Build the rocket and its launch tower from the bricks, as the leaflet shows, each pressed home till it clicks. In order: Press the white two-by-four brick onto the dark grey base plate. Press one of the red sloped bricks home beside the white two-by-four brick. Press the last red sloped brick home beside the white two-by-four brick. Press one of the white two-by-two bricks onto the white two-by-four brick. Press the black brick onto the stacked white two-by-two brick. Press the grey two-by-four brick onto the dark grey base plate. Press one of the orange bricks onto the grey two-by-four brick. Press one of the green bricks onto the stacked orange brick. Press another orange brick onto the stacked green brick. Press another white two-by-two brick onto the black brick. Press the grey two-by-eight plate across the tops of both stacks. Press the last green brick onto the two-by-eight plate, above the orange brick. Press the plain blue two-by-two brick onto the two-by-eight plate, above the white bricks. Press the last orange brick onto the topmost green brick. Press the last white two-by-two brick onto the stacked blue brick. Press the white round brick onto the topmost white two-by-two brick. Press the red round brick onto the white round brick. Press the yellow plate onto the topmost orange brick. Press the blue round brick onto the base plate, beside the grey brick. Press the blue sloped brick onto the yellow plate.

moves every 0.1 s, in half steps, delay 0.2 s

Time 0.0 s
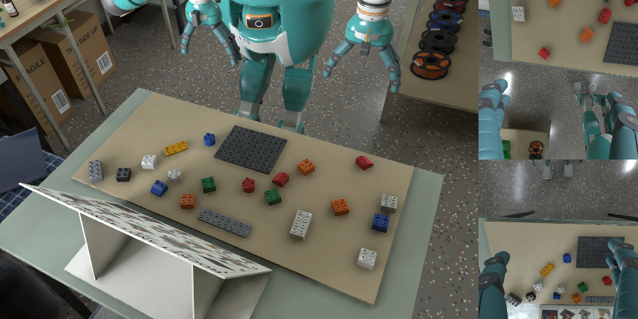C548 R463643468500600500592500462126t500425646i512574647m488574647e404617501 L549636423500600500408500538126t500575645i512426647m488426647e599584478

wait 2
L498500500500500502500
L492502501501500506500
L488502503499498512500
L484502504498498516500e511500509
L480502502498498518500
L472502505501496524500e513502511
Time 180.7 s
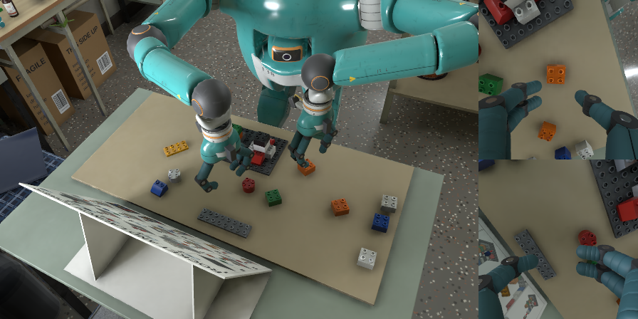C548 R472674387500600500576500565045t500467632i512529630m488529630e430623449 L523677406500600500584500554044t500531646i512470647m488470647e596603404

R498516466498466500500t500501499i500499500m500499500 L493516505
R496520466500466500500i500502501m500502501 L495516505
R494522468500470500500 L497514504
R494522470498476500500i500503501 L496512502
R496522470 L496508502
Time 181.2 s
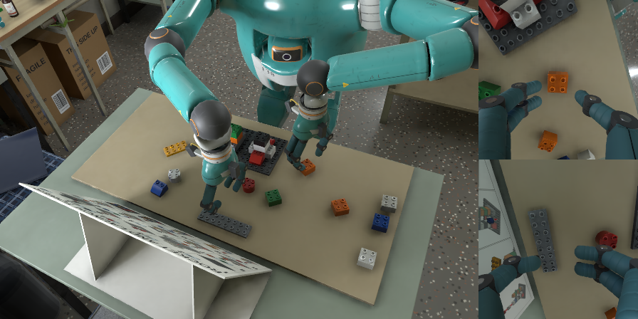C548 R471678377500600501552499586040t500470629i512527630m488528630e441624446 L521681407500600500584500554044t500531646i512470647m488470647e594605403

R497520472500496500500 L496506502
R498512482
R499504494 L500502500
hold
hold
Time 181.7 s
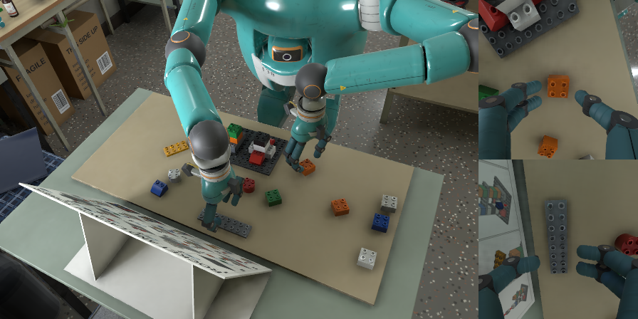C548 R470682371501600501544499590042t500470629i512529630m488529631e452626443 L520683408500600500584500554044t500531646i512470647m488470647e593606402

L500504500
L500508500t500499500i500501500m500501500
L500514500e496500499
L500516500
L500518502m500501500
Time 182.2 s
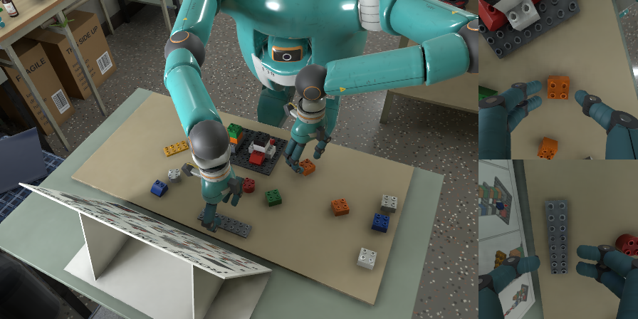C548 R470682371500600500544500590042t500470629i512529630m488529631e452626443 L520684408500600500584500554043t500531646i512470647m488470647e593607402

L498520502
L498514500
L500510500
hold
hold
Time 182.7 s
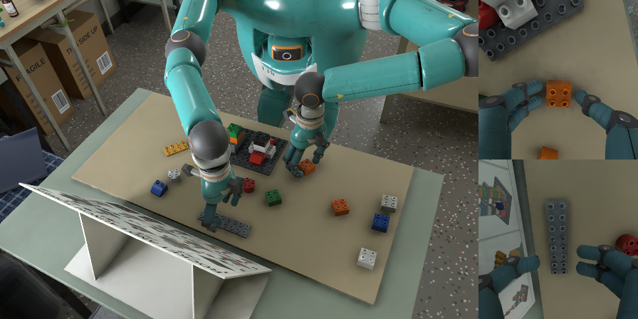C548 R470682371500600500544500590042t500470629i512529631m488529631e453625443 L520688408500600500584500554042t500530646i512471647m488471647e591608402

Lt500494500i500505500m500505500
Lt500486500i500513500m500513500
Lt500490500i500509500m500509500
Lt500495498i500505499m500504499
Lt500492496i500506497m500506497
Lt500488495i500509497m500509497
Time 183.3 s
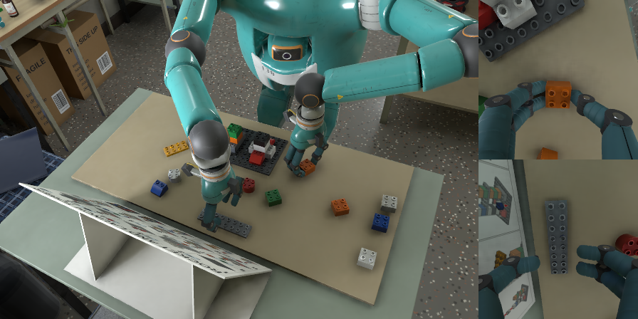C548 R470682371500600500544500590042t500470629i512529631m488529631e453625443 L520689408500600500584500554028t500523647i512478648m488478648e591609401

Li500508497
Li500509497
hold
hold
L500498500
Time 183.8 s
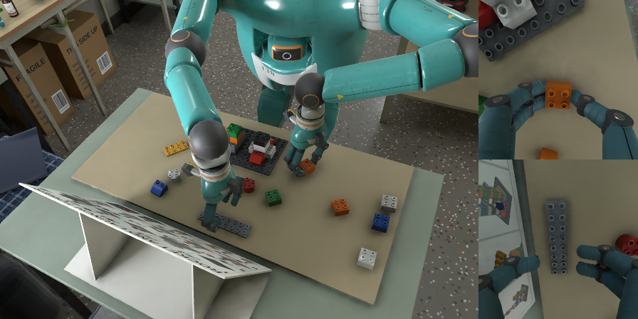C548 R470682371500600500544500590042t500470629i512529631m488529631e453625443 L520689408500600500584500554027t500522645i512478646m488478647e591609401

L500494500
L500490500
L500486500
L500482500
L500482500
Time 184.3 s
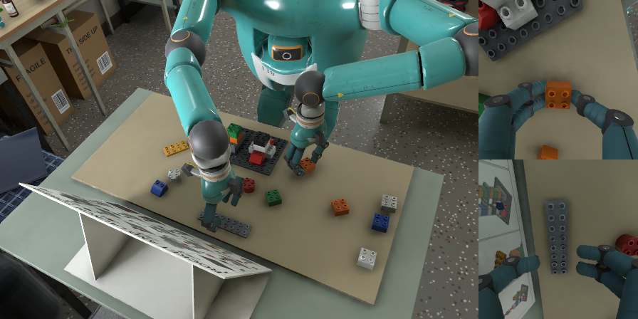C548 R470682371500600500544500590042t500470629i512529631m488529631e453625443 L520687408500600500584500554027t500522645i512478646m488478647e592608402

L500490500
hold
hold
L498486500
L494472503500504500500
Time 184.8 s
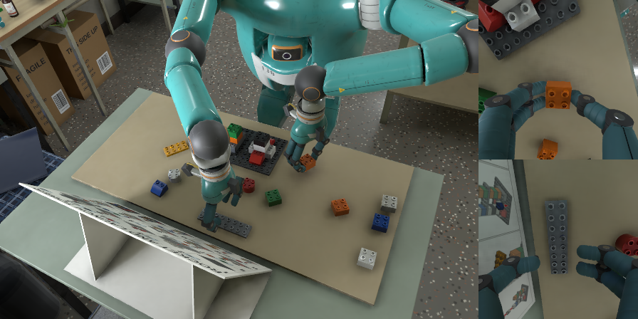C548 R470682371500600500544500590042t500470629i512529631m488529631e453625443 L520684408500600500584500554027t500522645i512478646m488478647e592607402

L490460503500516500500
L489454507500526500500
L477458513500532500500
L466466520500534500500e468480498
L458470521500534500500
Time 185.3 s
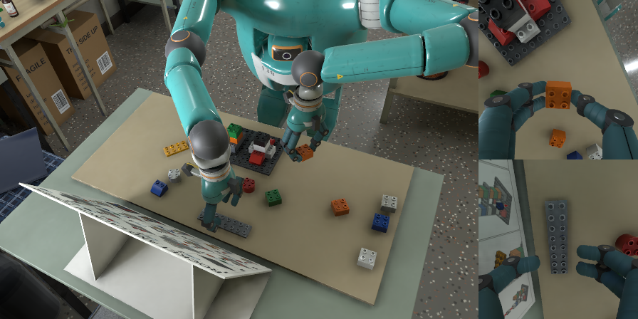C548 R470682371500600500544500590042t500470629i512529631m488529631e453625443 L518675409499600500591500541027t500522645i512478646m488478647e592603403

L457472524500534500500
L455476524500534502500
L455488526502534500500
L453494526500534500500
L451496526500534502500
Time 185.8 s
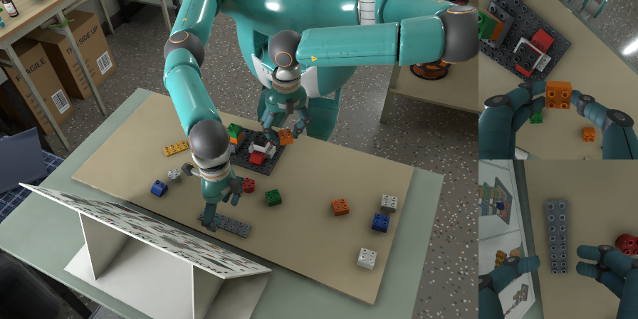C548 R470682371500600500544500590042t500470629i512529631m488529631e452626443 L507668415499600500599501513027t500522645i512478646m488478647e581600402

L451498528500534502500e448496500
L453500530500534500500
L453502528500534500500
L451504528500534502500
L451502526500532502500
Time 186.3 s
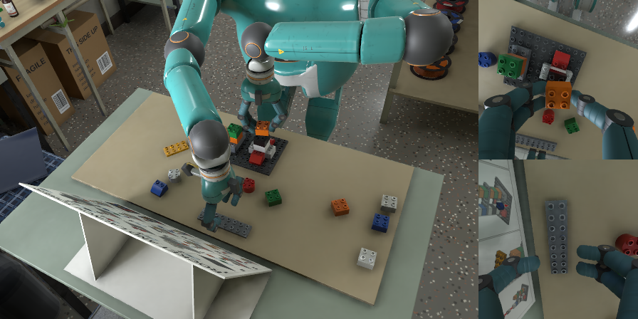C548 R470682371500600500544500590042t500470629i512529631m488529631e452626443 L493667424500600501597501477027t500522645i512478646m488478647e566600401

L451500526500530502500
L453502528500518500500
L457506525500506500500
L468512518e465500510
L481516510
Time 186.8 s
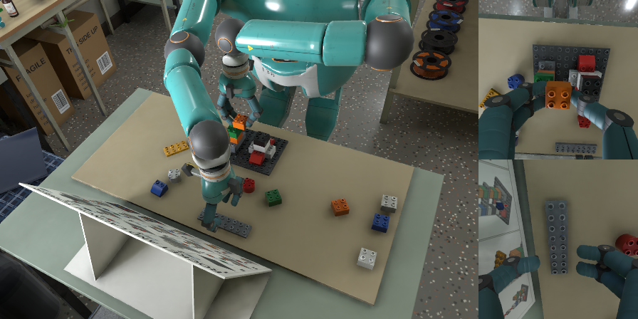C548 R470682371500600500544500590042t500470629i512529631m488529631e452626443 L480668431499600501589501454027t500522645i512478646m488478647e551602403

hold
L498504500
hold
hold
L498506502
L496510502500500502500
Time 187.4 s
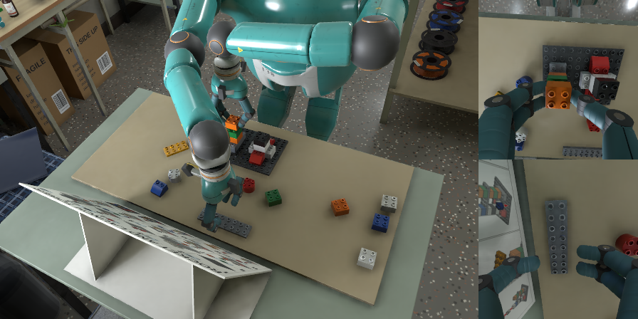C548 R470682371500600500544500590042t500470629i512529631m488529631e452626443 L476670433499600501589501454027t500522645i512478646m488478647e545603404

L496508500i500508498m500509497
L498504500
L500504500
L500506500
hold
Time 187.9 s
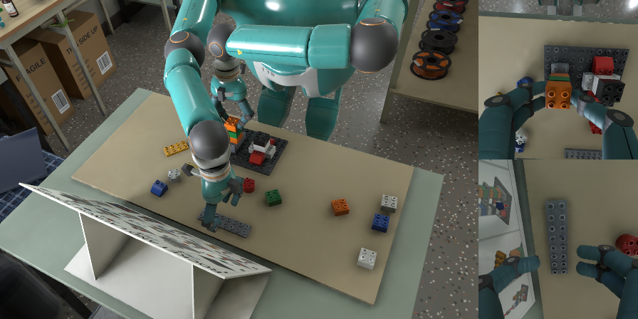C548 R470682371500600500544500590042t500470629i512529631m488529631e452626443 L475672433498600501589502454027t500522645i512478646m488479647e545604404

hold
L500502500
L502500498
L502502498
L500504498
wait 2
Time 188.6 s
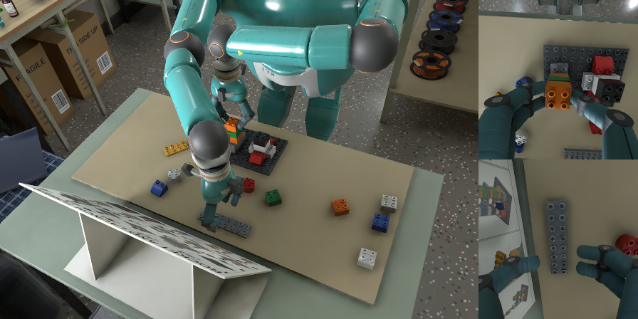C548 R470682371500600500544500590042t500470629i512529631m488529631e452626443 L475672433498600501589502454027t500522645i512478647m488478646e545604404

L500504500t500487496i500510497m500511496
L500510500t500486495m500512496
L500512500i500511496
L500512500i500510497
L500514500
hold
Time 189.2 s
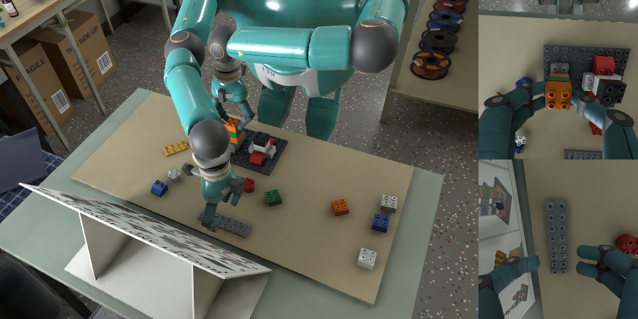C548 R470682371500600500544500590042t500470629i512529631m488529631e452626443 L475673433498600501589503454026t500522645i512479646m488479646e545604404

L500510500
L500512500
L500514500
L500514500
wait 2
L500508500t500493498i500505499m500506499
L500504498t500499500i500500501m500500501
L500502498t500501500i500499500m500499500
L500500500t500503500i500497500m500497500
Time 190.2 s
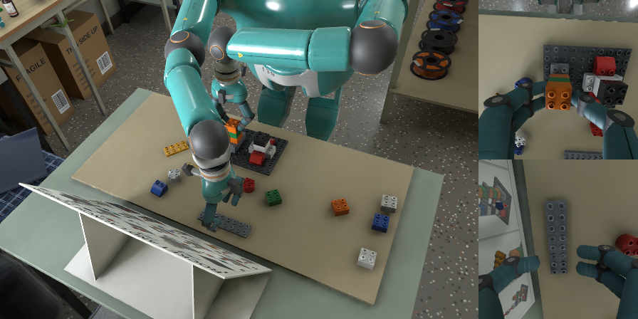C548 R470682371500600500544500590042t500470629i512529631m488529631e452626443 L475673433498600501589502454027t500523645i512478646m488479646e545605404

L500496500t500504499i500496499m500497499
L500488500t500505500i500495500m500495500
L500480500m500495500
L500474500t500503501
L498472498i500498500
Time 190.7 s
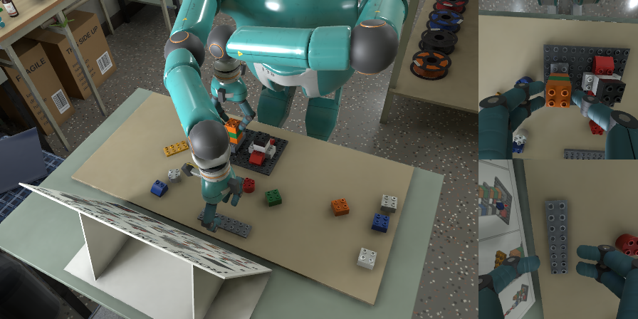C548 R470682371500600500544500590042t500470629i512529631m488529631e452626443 L475672433498600501589502454037t500528645i512474646m488474646e545604404

L498474498
L500484500
hold
hold
hold
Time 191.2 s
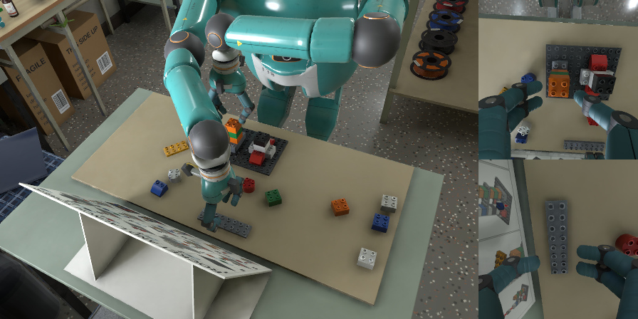C548 R470682371500600500544500590042t500470629i512529631m488529631e452626443 L475666433498600501589502454041t500530646i512471646m488471646e545601405

L517496490
L536492479
L555496469
L566500462500498500500e573498485
L573502455500496500500
L577502452500496498500t500501500m500499500
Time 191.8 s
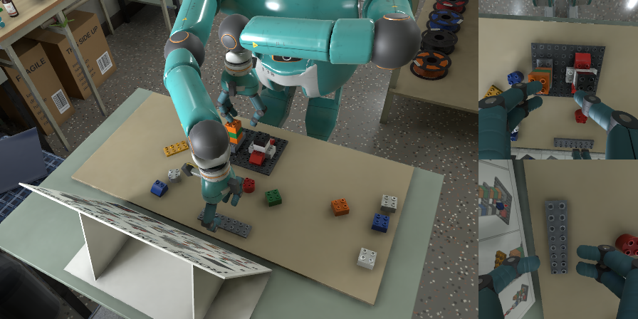C548 R470682371500600500544500590042t500470629i512529631m488529631e452626443 L484665428498600501589503454042t500530646i512471646m488471646e553601402

L578502450500496498500e586500497
L578502450500494498500
L579506452
L577510452500496498500i500499500
L576514450500494498500
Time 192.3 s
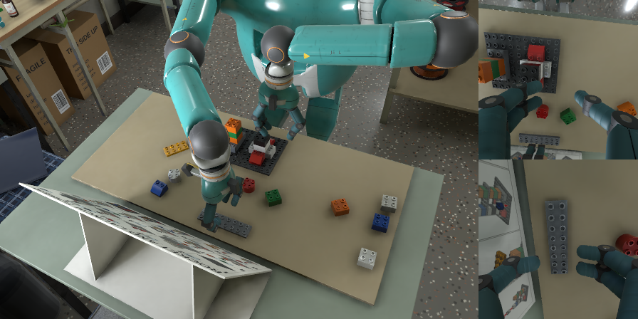C548 R470682371500600500544500590042t500470629i512529631m488529631e452626443 L505665414498600501591502459043t500531646i512471646m488471646e577602401

L574514450e575506519
L574516450500496498500
L575518452498494498500
L577520452
L575518452500496500500
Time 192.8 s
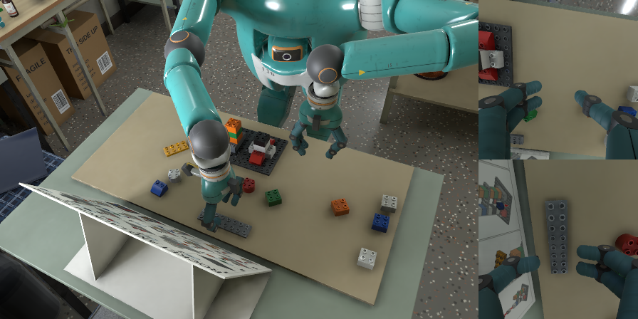C548 R470682371500600500544500590042t500470629i512529631m488529631e452625443 L526669401499600501593501462043t500531646i512470646m488471646e599604405

L575518452500494498500
L575518452e548498530
L577518452500496498500
L575518454
L567522457
